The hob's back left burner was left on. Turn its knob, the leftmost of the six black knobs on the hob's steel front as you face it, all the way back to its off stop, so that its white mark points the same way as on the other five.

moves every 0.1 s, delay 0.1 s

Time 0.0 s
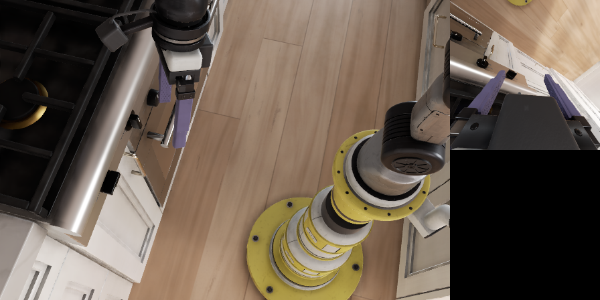C567 R481644321485595472531477408080e559563322

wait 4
Re499495500
hold
R500501500500499500476
R500502500503494502500
R500505501506488505500
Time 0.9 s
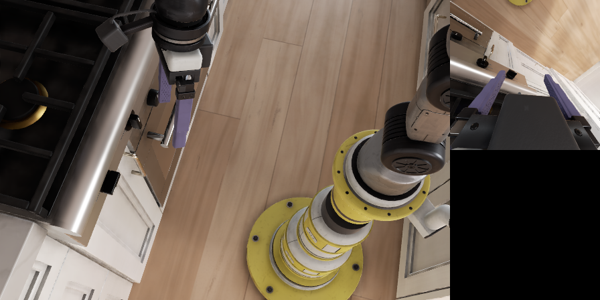C567 R481644321484595472531478408073e558562322

R499509501510481508500
R498512502514474511500
R497514502517467514500
R497516501520461515500
R496517501522460515500
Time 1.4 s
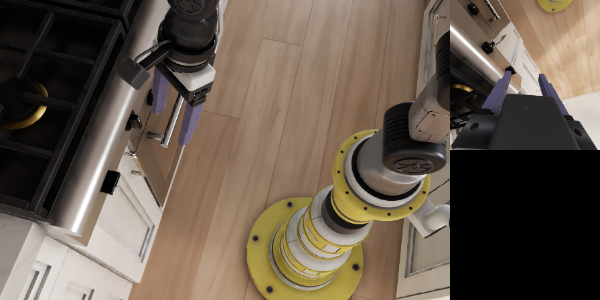C567 R480650322477596485569505428056e562561320

R495517500523460516500
R495516499523461515500
R495516498523463515500e504498498
R494516496523464515500
R494515495522466514500
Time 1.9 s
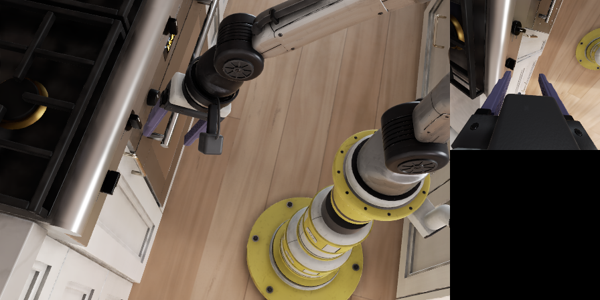C567 R478659321454589500589546504056e566561318

R495510496516475510500
R497506497510485506500
R498505497507490504500
R498504498506492504500
R498504499507492504500
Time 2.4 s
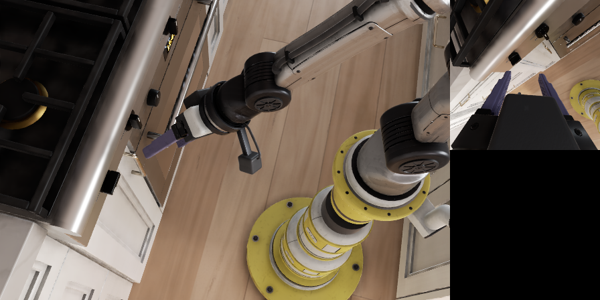C567 R476665319438579501566552554056e563562318

R498504498507492504500
R498504498507492504500
R496507497512486507500e493506499
R494512494521477512500e488512499
R493515493528474514500e479515498
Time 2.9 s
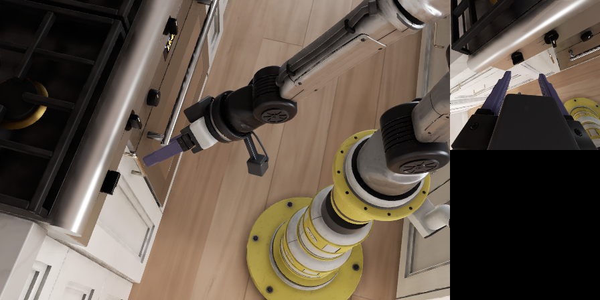C567 R474667318431573500550547573056e561563318

R492514494532474514500
R492514494534476514500
R492514494535479514500
R491514495536482514500
R490513495537484514500
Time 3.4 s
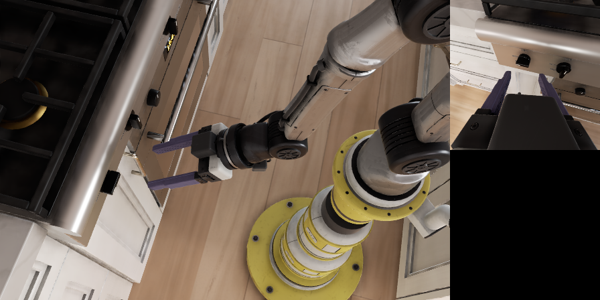C567 R470676314414551501501498600056e544573315

R489513495538486513500
R489512496538489512500
R489512497538492511500
R488512497537495510500
R487511498537498509500
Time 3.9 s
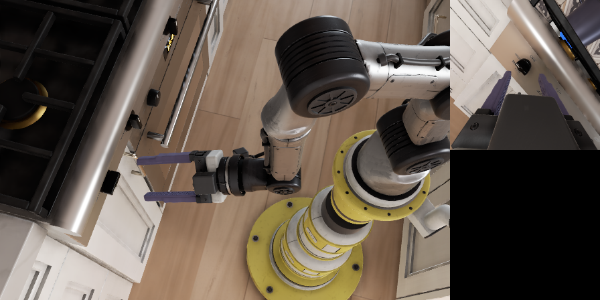C567 R464683312404526507487431571056e523594307

R486510500537501508500
R485509501533503506500
R484508501527504504500
R484506502521505502500
R485504502515505501500
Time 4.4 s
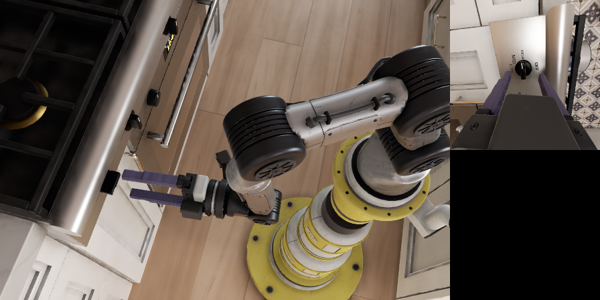C567 R456689312402504519498401515056e511613298

R487502503509503500500
R489501503503502500500
R491501502
R494501502
R497500501
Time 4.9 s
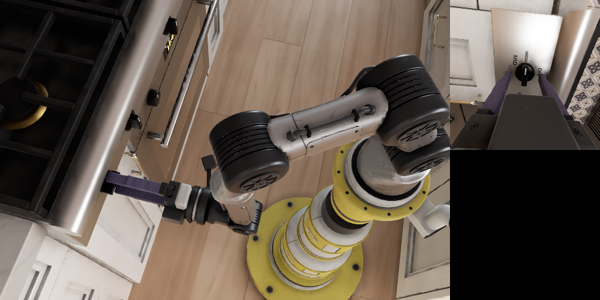C567 R449690313403500525500400499056e508617297

R499500500500500500500
hold
hold
R500500500500500500460
R499500500500501500460
R499500500500501500460
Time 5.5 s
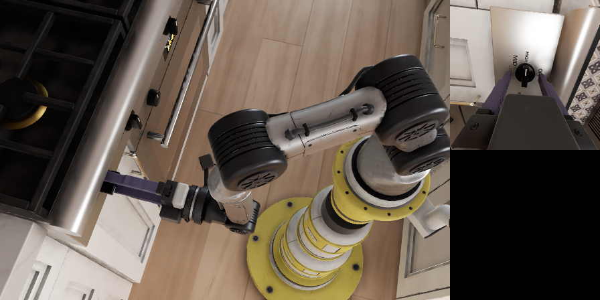C567 R448690314403500525500400499049e508617298

R500500500500500500465
hold
R501500500498500500500
R501500500491500502500
R500500500481500505500
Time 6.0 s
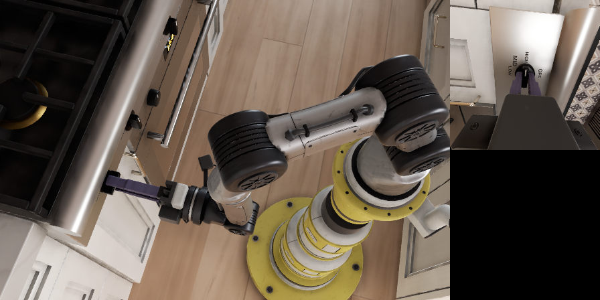C567 R448690314403500526500400501012e508617297

R500500500470500508500
R500500500461500510500
R500500500458500511500e501500500
R501500500457500511500
R500500500457500511500
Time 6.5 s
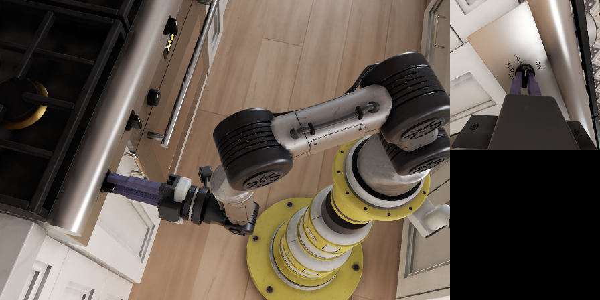C567 R448690314403500526515419556012e509617298

R501500500458500511500
R501500500463500510500
R501500500470500508500
R501500500477500506500
R501500500483500504500
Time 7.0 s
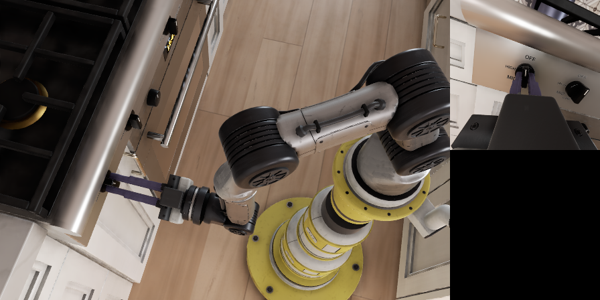C567 R448690314403500525525481595012e511617298

R501500500489500503500
R501500500493500502500
hold
hold
R501500500499500500540
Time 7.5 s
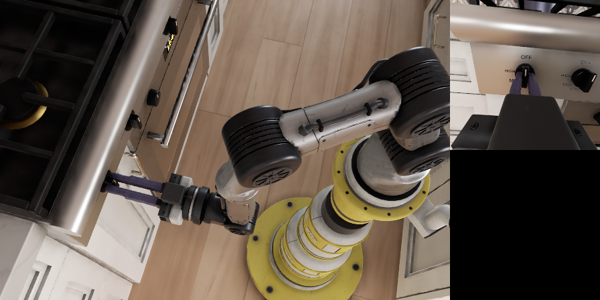C567 R448690314403500525525500597012e512617299

R501500500499500500540
R500500500499500500540
R500500500499500500540
R500500500500500500537
hold
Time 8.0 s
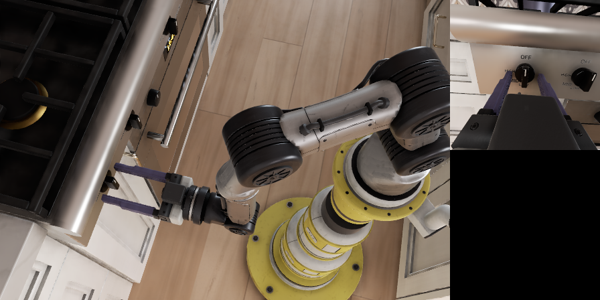C567 R448690314403501525525502597052e512617299

hold
hold
hold
hold
R501500500
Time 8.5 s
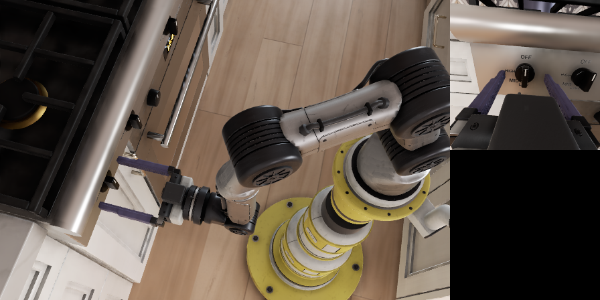C567 R448690314403500525525501597080e512617299

R508500498499500499500
R516501495498500496500
R524501493497500490500
R530500492496500484500
R532498491496500482500
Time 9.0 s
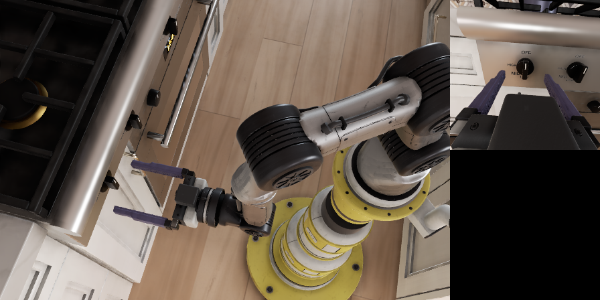C567 R458690311404516525525502597080e519607295

R531497492495500481500
R526496494495500481500
R521496495496500483500
R516497495496500485500
R511498497497500488500
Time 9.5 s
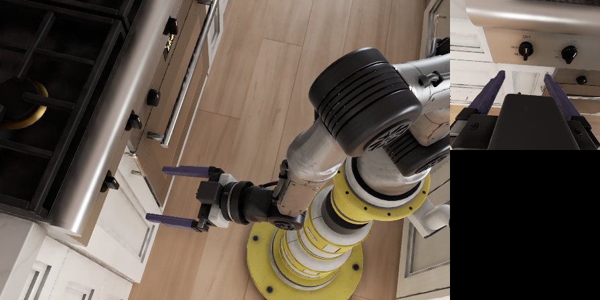C567 R471688307414546522526501597080e533589297

R505498499498500494500
R501499500499500498500
hold
hold
hold
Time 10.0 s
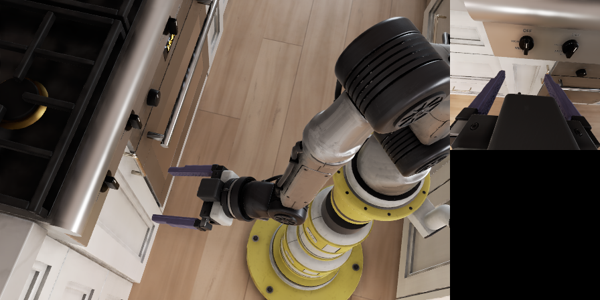C567 R473688307418553521526502597080e537583300

hold
hold
hold
hold
hold
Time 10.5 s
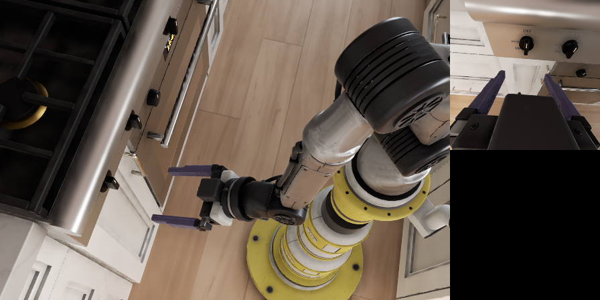C567 R473688307418553521526502597080e537583300

done
